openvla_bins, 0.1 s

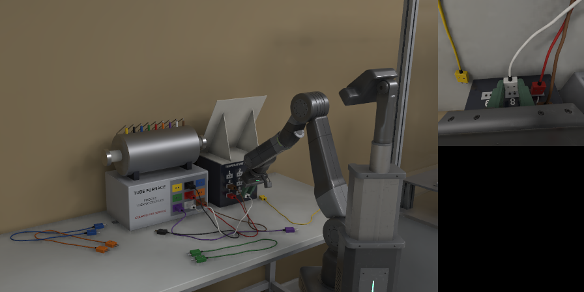R 117 204 2064, -30 74 61, -81 14 -57, 24. Base. Camera 781, 1 -97 -25

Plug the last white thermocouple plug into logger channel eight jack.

127 128 130 128 128 128 0 128 128 128
